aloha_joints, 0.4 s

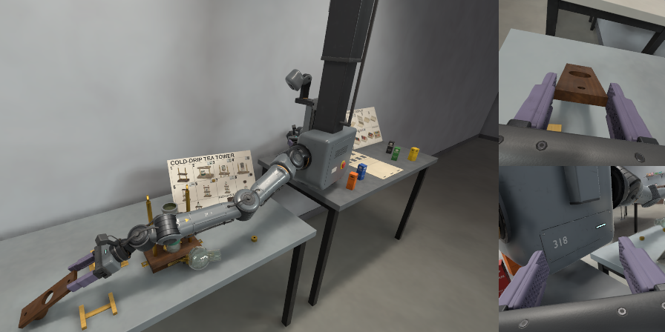R joints 53 71 -59 130 -30 78 -119, 227 -136 224, -71 70 10, 70 71 4, 81. L joints -39 72 67 35 -22 -12 -112, 173 1100 122, 31 88 -37, 95 -30 8, 57. Torso joints 148. Base. Camera -538 1163 757, 60 -67 -42, -73 -68 5
[-0.680, 1.255, 1.164, 0.615, -0.380, -0.207, -1.959, 0.61, 0.927, 1.246, -1.025, 2.277, -0.522, 1.364, -2.085, 0.86, 0.148, 0.000, 0.000, 0.000]

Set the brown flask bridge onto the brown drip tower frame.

[-0.726, 1.287, 1.267, 0.590, -0.495, -0.240, -1.963, 0.51, 0.927, 1.246, -1.024, 2.277, -0.522, 1.364, -2.085, 0.86, 0.148, 0.000, 0.000, 0.000]
